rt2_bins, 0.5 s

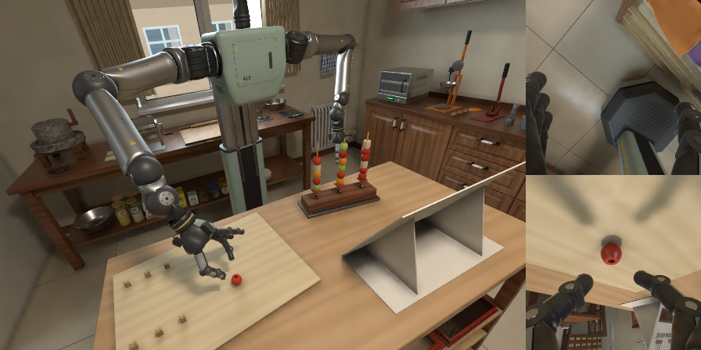R 569 -431 919, 41 36 -84, -66 75 0, 42, tips 0 -30 145, 23 103 129, 0 29 147, -23 103 129. L 207 440 810, 17 2 -99, 49 -87 7, 126, tips 0 76 145, 23 -74 147, 0 -74 147, -23 -74 147. Base. Camera 1011 -546 1431, -75 44 -50, 55 83 -9

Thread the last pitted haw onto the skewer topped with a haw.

0 140 138 93 128 128 128 192 128 132 128 128 128 128 128 123 128 128 128 128 128 128 128 128 128 128 0 128 128 128 128 128 128 128 128 128 128 128 128 128 128 128
